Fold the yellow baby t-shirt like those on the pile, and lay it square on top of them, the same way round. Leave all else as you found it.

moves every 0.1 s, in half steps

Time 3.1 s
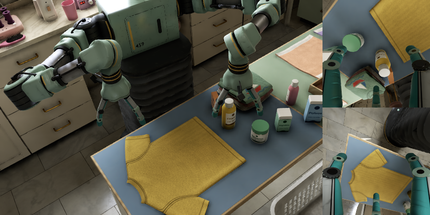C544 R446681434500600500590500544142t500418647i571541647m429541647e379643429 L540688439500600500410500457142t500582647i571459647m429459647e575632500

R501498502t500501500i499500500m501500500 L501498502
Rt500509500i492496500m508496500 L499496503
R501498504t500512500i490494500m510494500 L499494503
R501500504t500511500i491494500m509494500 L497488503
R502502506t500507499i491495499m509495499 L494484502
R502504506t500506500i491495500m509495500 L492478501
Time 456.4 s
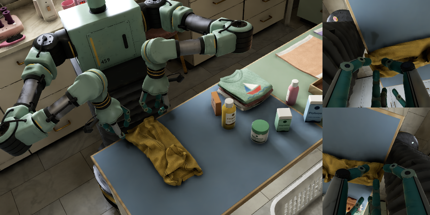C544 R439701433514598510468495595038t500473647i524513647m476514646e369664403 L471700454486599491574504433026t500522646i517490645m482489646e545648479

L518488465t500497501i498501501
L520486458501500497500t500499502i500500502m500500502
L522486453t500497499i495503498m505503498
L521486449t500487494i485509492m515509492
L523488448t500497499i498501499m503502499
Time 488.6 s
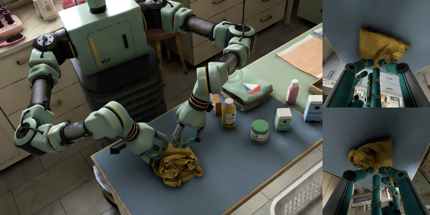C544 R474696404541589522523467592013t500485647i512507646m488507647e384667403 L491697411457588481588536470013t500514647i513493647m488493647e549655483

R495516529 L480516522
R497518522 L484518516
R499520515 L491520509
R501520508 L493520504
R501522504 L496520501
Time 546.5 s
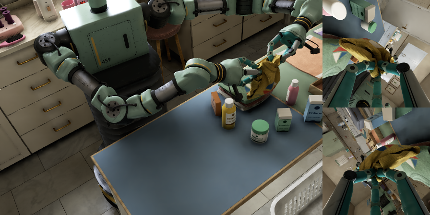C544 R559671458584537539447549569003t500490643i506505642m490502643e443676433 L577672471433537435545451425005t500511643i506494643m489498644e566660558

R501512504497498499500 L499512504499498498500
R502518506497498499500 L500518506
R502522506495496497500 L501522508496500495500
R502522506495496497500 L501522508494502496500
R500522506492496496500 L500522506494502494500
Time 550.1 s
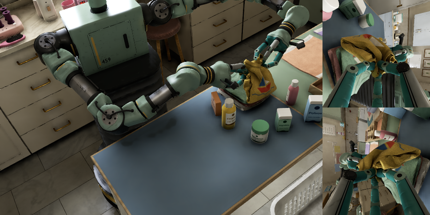C544 R552684473584536539455588515003t500490643i505505642m489502643e437684431 L570685485434537434498412452005t500511643i505494642m488499644e561649575

R485508518477490489500 L485510520480510485500
R485508518477492489500 L485508520480510485500
R483510518477492489500 L485510518482510483500
R485510518479492488500 L485510518482510483500
R485512518479490488500 L485510518482510483500
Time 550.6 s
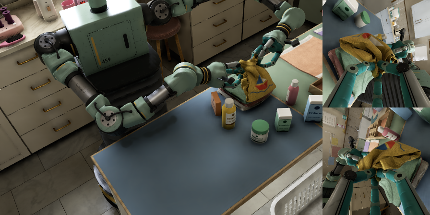C544 R549687476585535539462592499003t500490643i505505642m489502643e436685430 L568688489434535434486408465005t500511643i504493642m488499644e560645577

R485512518479490488500m527489480 L485510518482510483500
R485512518479490488500 L487512519482510483500
R485512518477492489500 L487512517482510483500
R484512516477492489500 L485512518482510485500
R484512516477492489500 L484512516482510485500
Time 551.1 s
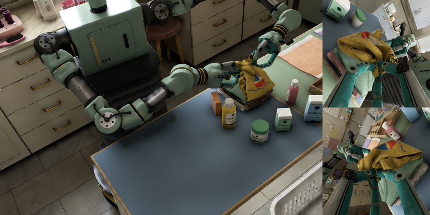C544 R547690480586534539470594483003t500490643i505505642m489502643e434687429 L566691492433535434473406478005t500511643i504493642m488499644e559643578

R484514516480490490500 L487514517482510485500
R486514515480490490500 L487514517482510483500
R486516515480492490500 L489516516484508482500
R486516515480492490500 L488514515484508484500
R485516513480492492500 L488516515487508485500
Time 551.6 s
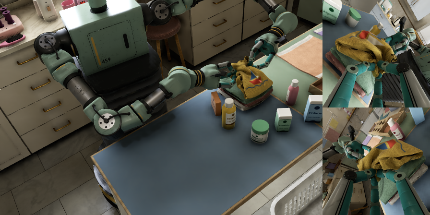C544 R545693483586534539478592468003t500490643i505505642m489501643e433688429 L563694495433534434462408491005t500511643i504493642m488499644e559642579

R487516511481492494500 L487514513487508487500
R489514510483494493500 L489514512487506487500
R491510509487496494500 L491510509488504489500
R492508507490496495500 L492508507491504492500
R493504504 L494504506494504494500
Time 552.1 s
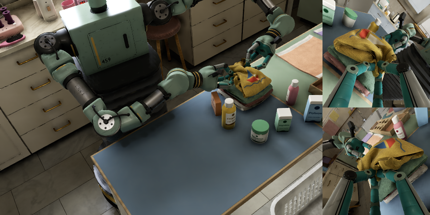C544 R543696485586534539484589458003t500490643i505506642m489501643e432689428 L562697497433534434455411501005t500511643i503493642m488500644e559641580

R494502502495498497500 L495502504
hold
hold
hold
L499498503
R494498500 L501498504
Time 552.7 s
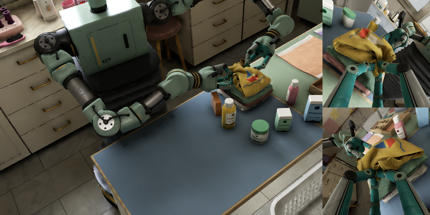C544 R543697485586534539485588456003t500490643i505506642m489501643e431689428 L562698497433534434453412502005t500511643i503493642m488500644e559642580

R491500499 L504500505
R491500497t500518489 L504500505
R490500495t500513493i485489489m521493487 L504500505t500486492i487512489m523506486
R490498495t500501500i500497499m507501498 L504498507t500498499i501504499m508498497
R488498496t500492503i510503504m496507503 L504498507t500507503i512498504m498492502
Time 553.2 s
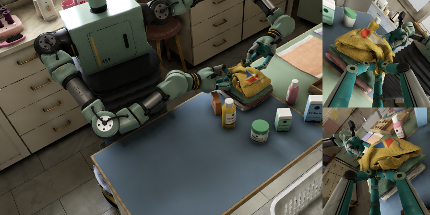C544 R542698484586534539485588456005t500489644i506506643m489502644e430689428 L563698498432534434454411502007t500512644i506493643m487498645e559642580

Rt500490503i513504504m494509503 L504498507t500510503i515497504m495490502
R489496497t500488502i514506503m491509502 L504496505t500510503i514496504m493490502
R491496497t500495501i507503501m494505501 L504496505i508497502m493492502
R488496496t500497500i504502500m496502500 L504498507t500503500i503498500m492492501
R488498496t500497500i502502500m497501500 L507498508t500502499i502498499m492492501
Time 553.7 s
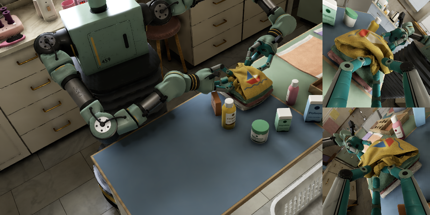C544 R540698483586534539485588456029t500478647i520511647m481511647e429690427 L564698499433534434453412502029t500523647i520489647m481489646e559643580

R487496494m498501500 L509498509i501499500m493493501
R485496494i502502500m498501500 L509498509t500502500i502499500m493493501
R485496492t500499500 L510498511
R482496491 L512498511
hold
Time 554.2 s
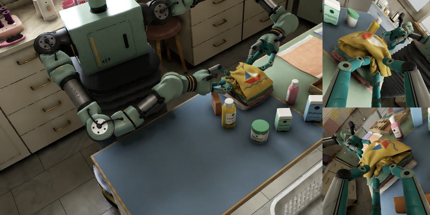C544 R537697481586534539485588456034t500475647i522513647m478512647e426690425 L567698501432534434453412502036t500525647i522488646m475486646e559643579

L504498505m498496501
Lm499497501
L499498503500500500500
L496498501m500498501
Lm501498501
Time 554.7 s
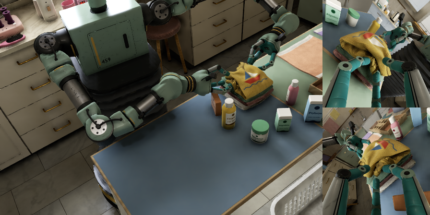C544 R537697481586534539485588456035t500475647i522513647m478513647e426690425 L567698501433534435453412502037t500525647i522488646m475486647e559643579

hold
Lm501498500
Lm501498500
Lm501498500
Lm501498500
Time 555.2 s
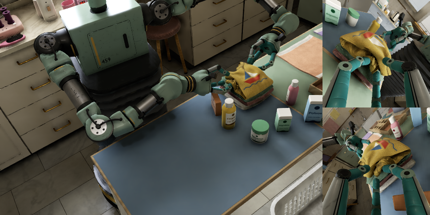C544 R537697481586534539485588456035t500475647i522513647m478513647e426690425 L567698501432534435454411502035t500525647i522488646m477487647e559643579

Lm501498500
hold
hold
Lm500498500
R496496499 L501498502
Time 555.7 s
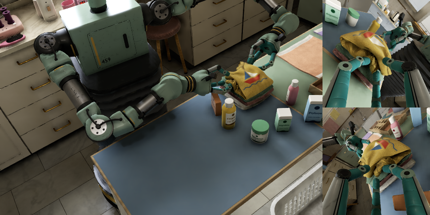C544 R537697481586534539485588456035t500475647i522513647m478513647e426690425 L567698501432534435454411502034t500525647i522488646m479488647e559643579

R490496495 L506496504
R484494491501500502500 L511494509
R480492490501500504500 L512492511504498499500
R479490488503502508500 L515490512506498498500m499500500
R478488491503502508500 L513488513510498499500m500501500
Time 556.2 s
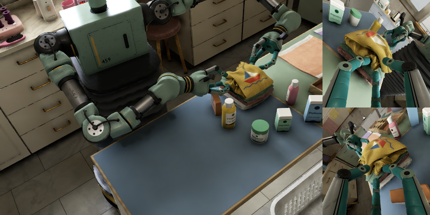C544 R534697479585536539483588456035t500475647i522513647m478513647e424689423 L570698503433536435453412500035t500525647i522488646m478486647e559643579

R480486490503502509500 L515484514510498499500
R480484492501502510500 L515484514510498499500m500501500
R482482491501502510500 L513482513508496497500
R483482493501502508500 L509482509508498497500
R485482494503502508500 L507480508508498497500
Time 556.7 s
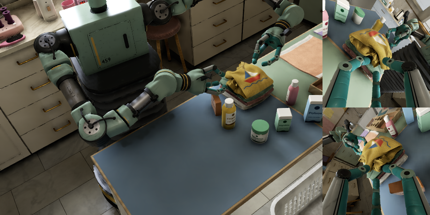C544 R531694477583540538477588458035t500475647i522513647m478513647e423684420 L573695505435540436452412493035t500525647i522488646m478487647e559641580

R490484495503502508500 L504482505510498499500
R492486496503502508500 L501486504
L501490502506498500500
L499494503
hold
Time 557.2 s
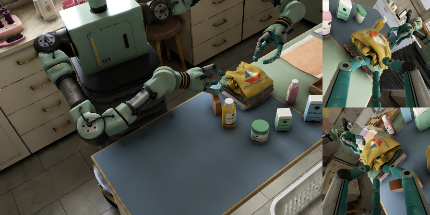C544 R530693476582543538473587459035t500475647i522513647m478513647e423681419 L574693506435544437452413489035t500525647i522488646m478487647e558640580

hold
hold
R501494502499500503500t500492500i506503500m493504500 L495496497t500508500i506496500m494497500
R504492501499500504500t500491500i508504500m492505500 L496496495502502499500t500516500i513492500m486493500
R509488501500500506500 L494496489504502499500
R513488502501500508500m497502500 L496496487506504500500i508495500m492495500
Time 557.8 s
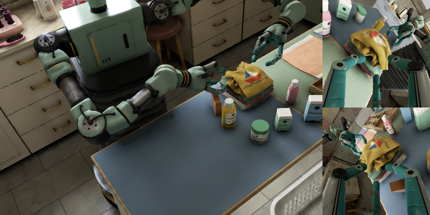C544 R531692476581545538471586459051t500466647i529517647m471517647e424679419 L574693505435545438452413488062t500540647i533481647m466481647e559640580

R518486503501500510500 L494496483509504501500
R520486502500500513500 L494496481509504501500
R522488501500500513500 L493496479509504501500
R522490503500500513500 L494496481508504499500
R522494503500500513500 L491496480509504501500
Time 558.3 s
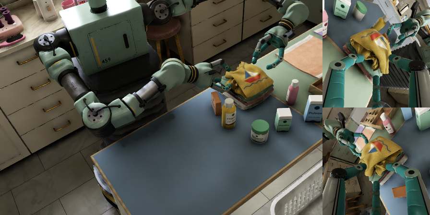C544 R536690476577552538464584459052t500466647i530517647m471517647e430673420 L573693501433548443452414484066t500541647i535480647m465479647e560644578

R522496503501500515500 L492496482509504501500
R522498501501500515500 L489498480509504501500
R522500501503500514500 L490498482509504501500
R521502499502500512500 L488500483511504501500
R519504500502500512500 L487500481511504501500
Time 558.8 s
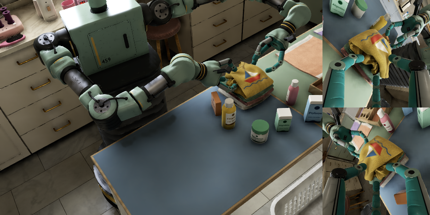C544 R541691477571559539456580460052t500466647i530517647m471517647e436668423 L572694497431550448453414480066t500541647i535480647m465479647e561649575

R519506500500500513500 L488502483508504499500
R518506503500500513500 L488502483508504499500
R515508501 L490502489506504500500
R511506501500500506500 L491500491
L494498494503502501500
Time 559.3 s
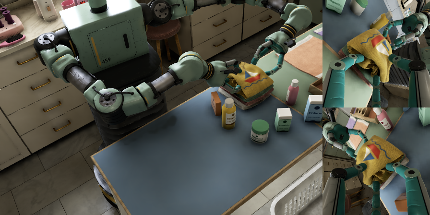C544 R544693476567563539450577460052t500466647i530517647m471517647e440665426 L571695494429553453452415477066t500541647i535480647m465479647e562653572

L495498497
hold
hold
R497502503 L492500501
R497508505 L487502500
R497514505 L484506497
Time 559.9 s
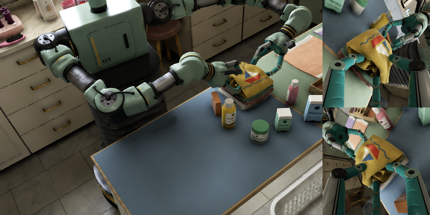C544 R545694477566564539450577460052t500466647i530517647m471517647e441665427 L570695494429553453453415476066t500541647i535480647m465479647e563654571

R497518503 L484508497
R499520503 L484510497
R499522503 L487512498
R499520503 L489514499
R499518503 L494514500
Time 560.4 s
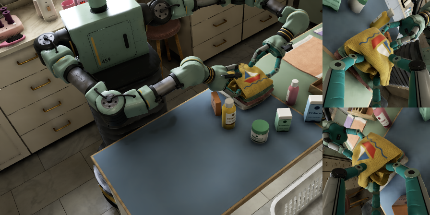C544 R545698477567564539450577460052t500466647i530517647m471516646e441668427 L568698493429553453453415476065t500541647i535480647m465481646e562653572

R498514501 L494514500
R498512501 L496512499
Lm498496501
R500508500m498505502 Lm498494501
Rm498507502 Lm498493501
Rm497508502 Li500497500m497491501
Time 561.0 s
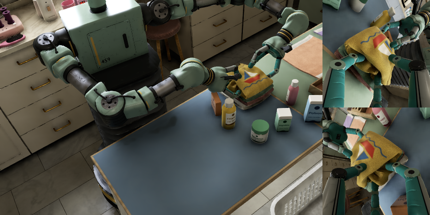C544 R544699477566564539450577460050t500466647i530516646m472512645e440669427 L568699493429553453453415476063t500541647i536482646m466484646e563654572

Ri499501500m497509502 Li500496501
Ri499502500m497510503 Lm497489502
R501504502500500500500t500497500i502503500m494512503 L496504499t500502500i502495501m495488502
R499500504503500501500i502504500m493514503 L494502500503500501500i502494501m494487502
R500498506503500503500t500496500i505505500m491516502 L494500500t500503500i504493500m492485501
R498498507503500503500t500497500i505504500m490516502 L492498503503500503500i505493500m491485501
R496498508503500503500t500496500i507505500m486517501 L492498503503500501500t500504500i507493500m489484500
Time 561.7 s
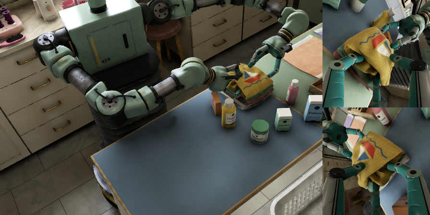C544 R545699477566564541449577462057t500462647i533520646m471517646e441669428 L568698493429553454453415475068t500544647i536479646m465480646e563654571

R495498510i506504500m485517501 L491500505t500503500i507493500m488485500
R495500510t500495500i507505500m482517500 L492500507t500504500i508493500m486485500
R496500512i506504500m483517500 L492502507i507493500m486485500
R496502512t500495500i507504500m481517499 L492502507t500503500i508493500m484485499
R494502513m481516499 Li507494500m484486499
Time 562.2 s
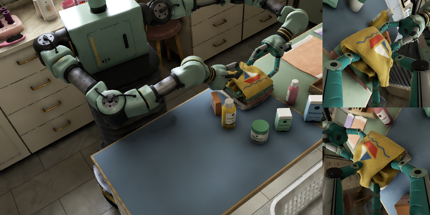C544 R545698478565564541448577463075t500456647i541525646m463523646e441668428 L567697493428553454454415475081t500549647i543474646m460475646e562653572

R494502513t500495500m480517499 L494504506t500503500i508494500m483486499
R494504513i501500501m481516499 L494504506t500503500i507495500m483486499
R496504512t500495500i501500501m480515499 L492504507t500504500i508495500m483486498
R498504513i500499500 L492504507
R500502513t500496500i502501500m484511498 L494504506t500504500i507495499m486487497
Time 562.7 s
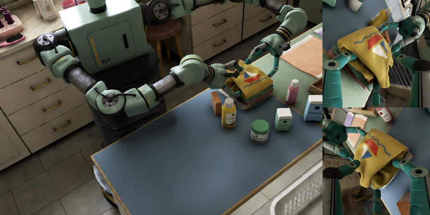C544 R544698480565564541448577462098t500449647i545525647m443538645e442668428 L566696494428553454454415474096t500553647i549471647m450471646e562651573

R497498511t500497500i502503500m504495501 L494504506500500500500i506495499
R496496508m512489502 L493504504m488488498
Ri501503500m513488502 Lm490488498
Ri500503500m510490501 Li503497500m491489499
Ri500503500m509492501 Li502498500m492490499
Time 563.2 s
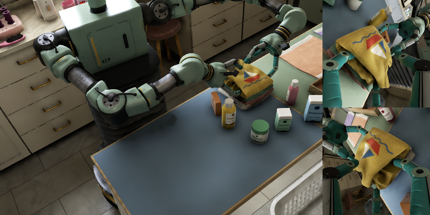C544 R544698481565564541448577462096t500446647i547526647m448531646e442668428 L565696495428553454454415474102t500556647i552470646m447469646e562650574

Rm509493500 Li501499500m493491499
R500498500m508494500 Li500499500m495492499
Rm508494500 Li499500500m496493499
Lm497494500
Rm501500501 Li498501501m498494500
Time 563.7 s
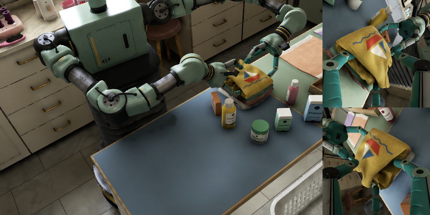C544 R544698481565564541448577462088t500446647i547527647m457524646e442668428 L565696495428553455454415474102t500556647i551470646m447469646e562650574

Rm497503500 Lm499494500
Rm496503500 Li498500501m500494500
Rm496503500 Li497500500m500494500
Lm501495500
Rm497503500 Lm502495500
Rm497503500 L496502501i498500500m503496500
Rm497503500 Lm504496500
Rm497503500 Li498500500m504496500
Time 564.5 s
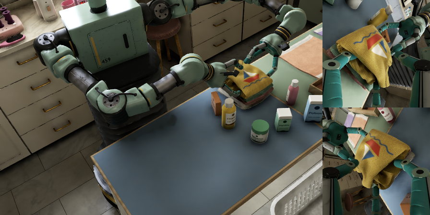C544 R544697481565564541448577463091t500446647i547528647m454526647e442668428 L565696495428553455454415474098t500556647i548472647m449471646e562650574

Rm497504500 Lm504496500
Ri501500500 Lm505496500
Rt500499500i502501500m496504500 Lm505497500
R496494501501498502500 Lm505497500
R496486501503494501500m496505500 Lm505497500
R494478500503490501500
R494470500503490501500t500502500i499499500m500501500 Li499499500
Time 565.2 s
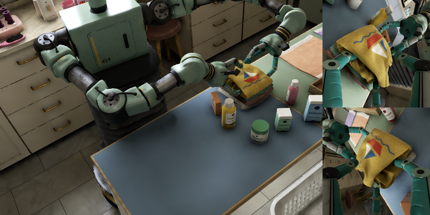C544 R544696481563564544449577462097t500445647i548528647m450530647e442667428 L565697495428553455454415474096t500556647i548473647m452472646e562650574

R495470497500492500500t500505500i494496500m506495500
R496472495t500501500i499499500m501498500 Li499498500m504496501
R501480496t500503500i496497500m504497500
R500486494500502500500t500504500i496497500m504497500
R502492493
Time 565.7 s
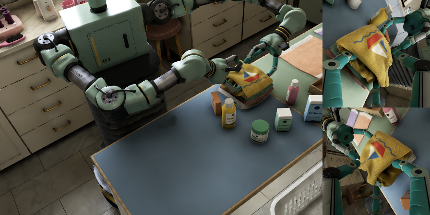C544 R544692480562564545449577461084t500451647i543524647m456526647e442664428 L565696495428553455454415474095t500556647i548473647m452472647e562650574

R502496493500504500500t500504500i496498500m504497500 Lm503496500
R502500493500504500500t500505500i496498500m504498500 Li498497500
R500504494500506500500t500505500i496498500m504498500 Lm502496500
R500508494500506500500t500505500i496498500m504498500
R500512494500506500500t500505500i496497500m504498500
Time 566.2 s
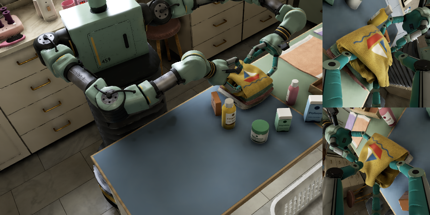C544 R544693479563564543448577462071t500458647i537522647m461523647e442664428 L565696495428553455454415474095t500556647i548473647m452472647e562650574

R501516496499506498500t500504500i496498500m504498500
R501520496i497498500m504497500
R499522498500504500500t500504499i495497499m505497499
R498524501t500509498i489494497m511494498 Lm501496500
R498520501497502499500t500499500i500501500m501500500 Li499497501
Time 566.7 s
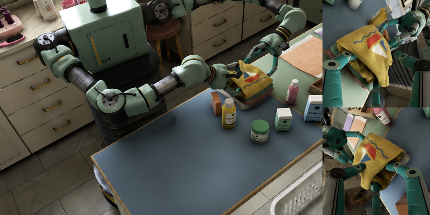C544 R545697478564564542447577464052t500466646i528516645m470517646e441667428 L565696495428553455454415474095t500556647i548473647m452472647e562650574

R497516503497502497500t500497501i503502501
R497510503494500496500t500495501m496502501
Li499496500
R497504503m498503501
R499504503497500499500m497504501
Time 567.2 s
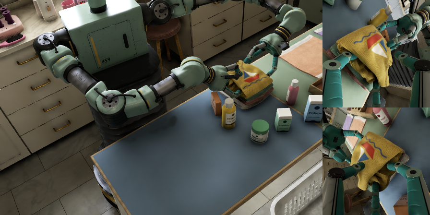C544 R545699478566564540448577462059t500461647i533519647m469516646e441668428 L565696495428553454454415474095t500556647i548472647m452472647e562650574

Rm496505501
Rm496506502 Li499497499
Rm496507502
Rm495507502
R499504503500500500500t500498500i502501500m493509502 Li499496500m501496500
R499504504503502503500m492510502
R499502504505502503500t500497500i504502500m490512502 Lm500496500
